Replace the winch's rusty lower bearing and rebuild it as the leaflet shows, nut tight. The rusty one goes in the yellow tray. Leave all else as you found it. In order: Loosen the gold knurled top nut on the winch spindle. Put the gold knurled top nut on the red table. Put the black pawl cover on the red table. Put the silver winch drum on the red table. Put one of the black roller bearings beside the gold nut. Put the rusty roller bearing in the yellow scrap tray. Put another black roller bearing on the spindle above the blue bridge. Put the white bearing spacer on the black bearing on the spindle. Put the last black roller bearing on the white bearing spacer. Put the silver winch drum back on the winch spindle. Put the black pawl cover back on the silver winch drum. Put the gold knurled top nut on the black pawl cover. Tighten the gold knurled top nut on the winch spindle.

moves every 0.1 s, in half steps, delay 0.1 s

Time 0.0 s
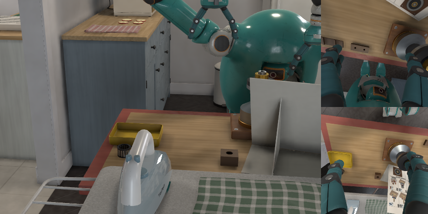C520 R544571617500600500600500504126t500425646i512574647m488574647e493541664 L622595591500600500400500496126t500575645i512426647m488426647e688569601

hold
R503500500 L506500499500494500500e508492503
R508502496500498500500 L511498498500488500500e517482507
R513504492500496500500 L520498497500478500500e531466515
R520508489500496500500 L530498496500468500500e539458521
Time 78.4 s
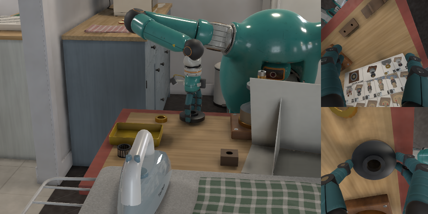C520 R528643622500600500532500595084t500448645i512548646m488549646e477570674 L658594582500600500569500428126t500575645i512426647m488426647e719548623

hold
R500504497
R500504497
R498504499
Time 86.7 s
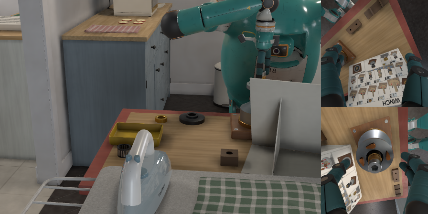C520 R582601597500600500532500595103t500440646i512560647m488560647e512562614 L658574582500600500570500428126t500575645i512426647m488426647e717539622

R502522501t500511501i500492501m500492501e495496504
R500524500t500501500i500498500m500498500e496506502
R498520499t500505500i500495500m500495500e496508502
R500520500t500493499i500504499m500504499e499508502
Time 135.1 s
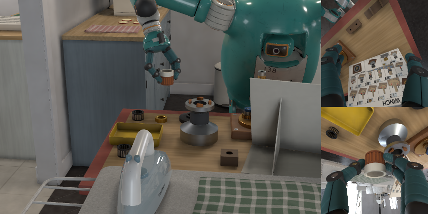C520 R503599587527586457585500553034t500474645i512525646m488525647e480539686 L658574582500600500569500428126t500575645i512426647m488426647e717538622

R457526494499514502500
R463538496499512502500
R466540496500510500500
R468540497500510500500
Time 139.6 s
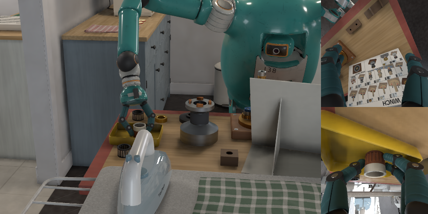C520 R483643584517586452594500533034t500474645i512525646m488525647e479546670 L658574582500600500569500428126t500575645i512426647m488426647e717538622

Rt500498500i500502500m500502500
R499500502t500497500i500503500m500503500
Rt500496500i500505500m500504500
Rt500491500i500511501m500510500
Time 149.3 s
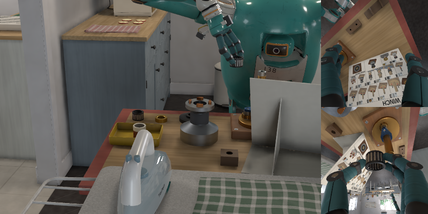C520 R561585594546586477545500589034t500474645i512525646m488527647e482540662 L658574582500600500569500428126t500575645i512426647m488426647e717538622

R573500510498484499500
R572504512501484498500
R570504513501486498500
R546516508500492500500
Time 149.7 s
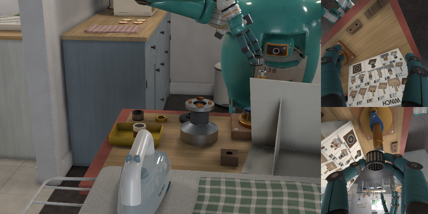C520 R577585597548586482534500594034t500474645i512525646m488527647e486540651 L658574582500600500569500428126t500575645i512426647m488426647e717538622

R518528503
R502522501
R499508502
hold
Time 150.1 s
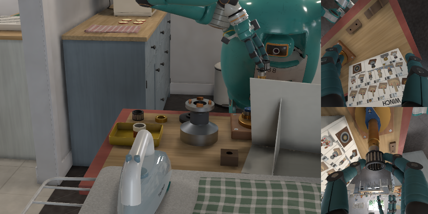C520 R581590598548586483532500595034t500474645i512525646m488527647e488541645 L658574582500600500569500428126t500575645i512426647m488426647e717538622

hold
hold
R500502497
R501504496
R501506496
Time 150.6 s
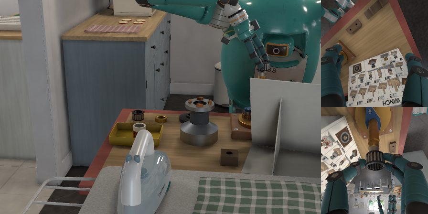C520 R581590598548586483532500595034t500474645i512525646m488527647e488541645 L658574582500600500569500428126t500575645i512426647m488426647e717538622

R500508497
R501510498
R500510500
R498510499
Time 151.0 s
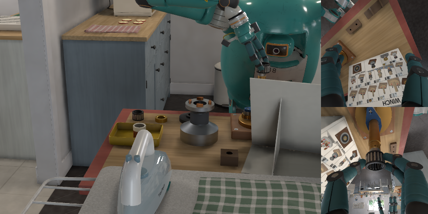C520 R581592597548586483532500595034t500474645i512525646m488527647e489541645 L658574582500600500569500428126t500575645i512426647m488426647e717538622

R498510499
R500512500
R500510500
R500510500
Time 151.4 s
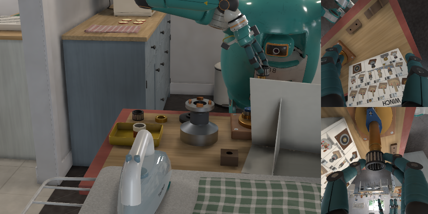C520 R581594597548586483532500595034t500474645i512525646m488527647e488542644 L658574582500600500569500428126t500575645i512426647m488426647e717538622

R500510500
R502510501
R502510501
R500510500
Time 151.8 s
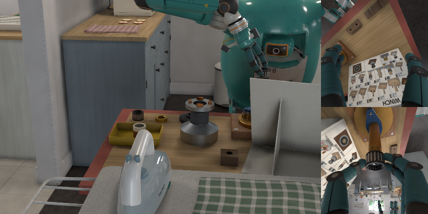C520 R581596597548586483532500595034t500474645i512525646m488527647e488543644 L658574582500600500569500428126t500575645i512426647m488426647e717538622

R500510500
R500508500t500513497i500490497m500487497
R500506500
hold
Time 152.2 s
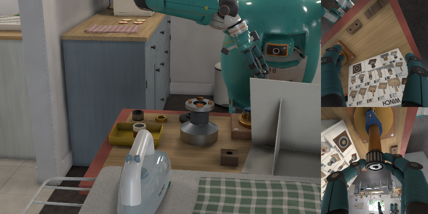C520 R581598597548586483532500595034t500474646i512525646m488526647e488543644 L658574582500600500569500428126t500575645i512426647m488426647e717538622

hold
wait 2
R500502500
R500506500
R500510503
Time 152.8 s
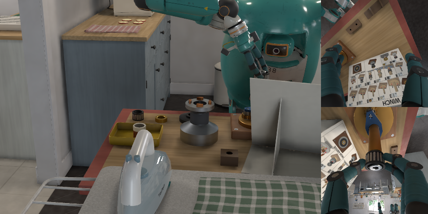C520 R581599597548586483532500595034t500474646i512524646m488526647e488544644 L658574582500600500569500428126t500575645i512426647m488426647e717538622

R500510503
R500510500
R500512500
R503512500
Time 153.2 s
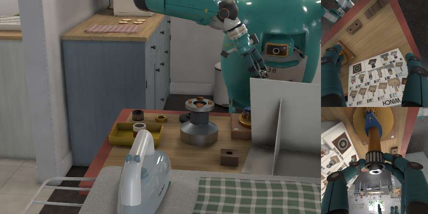C520 R581601597548586483532500595034t500474646i512524646m488526647e488544644 L658574582500600500569500428126t500575645i512426647m488426647e717538622

R503510500
R503510500
R503510500
R503510500
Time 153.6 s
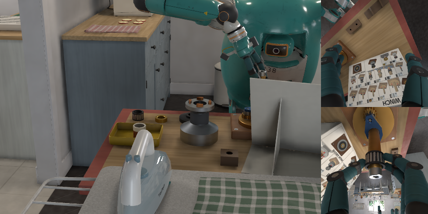C520 R581603597548586483532500595034t500474646i512524646m488526647e488545643 L658574582500600500569500428126t500575645i512426647m488426647e717538622

R503510500
R503512500e501498498
R503512500e501496498
R503508500
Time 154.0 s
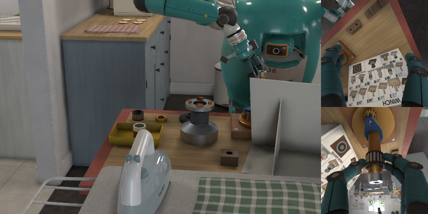C520 R581606598548586483532500595034t500474646i512524646m488526647e488545643 L658574582500600500569500428126t500575645i512426647m488426647e717538622

R503510500
R503512500
R503512500
R503512500
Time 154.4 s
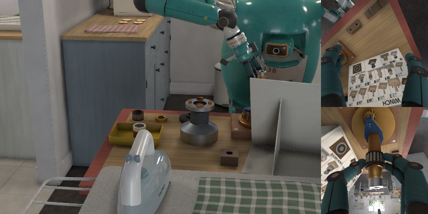C520 R581608598548586483532500595034t500474646i512524646m488526647e488545643 L658574582500600500569500428126t500575645i512426647m488426647e717538622

R503512500
R503510500
R503510500
R503510500
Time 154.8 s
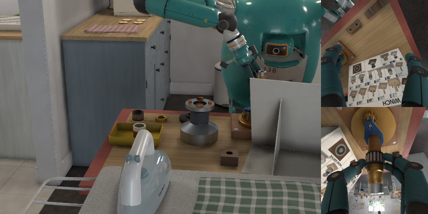C520 R581610598548586483532500595034t500474646i512524646m488526647e488546642 L658574582500600500569500428126t500575645i512426647m488426647e717538622

R504510501
R504512501
R504512501
R503510500
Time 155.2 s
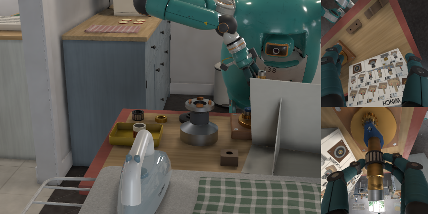C520 R581613598548586483533500595034t500474646i512524646m488526647e488547642 L658574582500600500569500428126t500575645i512426647m488426647e717538622

R503510500
R503510500
R503510500
R503512500
